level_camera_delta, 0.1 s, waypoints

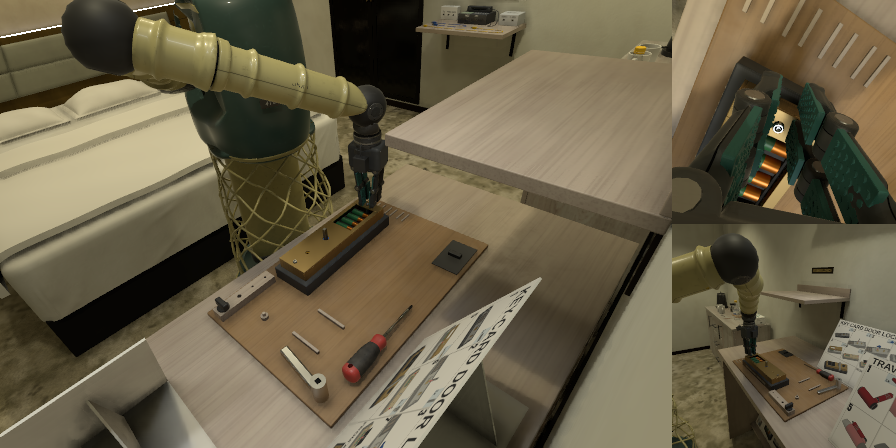R 37 535 805, 0 100 0, 87 0 -49, 16. Base. Camera 620, -6 61 79, 100 9 0

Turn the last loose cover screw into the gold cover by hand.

R495499502500449500500 B500500500
